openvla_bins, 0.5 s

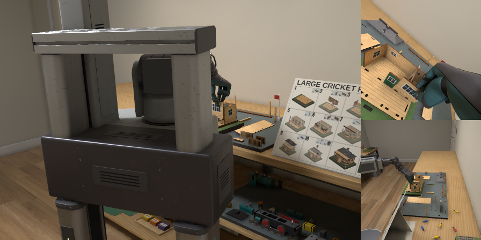R 165 -77 1758, 6 96 28, 74 -22 63, 0, tips 15 39 122, 23 55 121, 7 54 123, -8 29 65, -17 31 58. Base. Camera 550, -5 -96 -27

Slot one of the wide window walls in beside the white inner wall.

129 134 131 129 126 127 0 128 128 128 128 128 128 128 128 128 128 128 128 128 128 128 128 128 128
